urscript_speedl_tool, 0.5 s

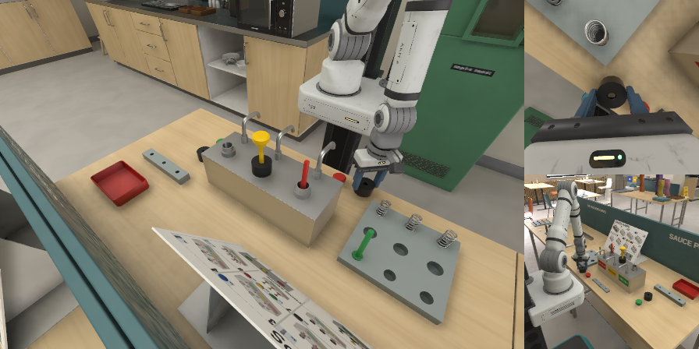R 299 514 479, 0 100 0, -99 0 -11, 53. Base. Camera 556, -1 70 72, 100 2 0

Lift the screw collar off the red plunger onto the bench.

speedl(in_tool([0.000, 0.000, 0.015, 0.00, 0.00, 0.00]), a=5)
rq_move(155)
set_base([0.000, 0.000, 0.000])
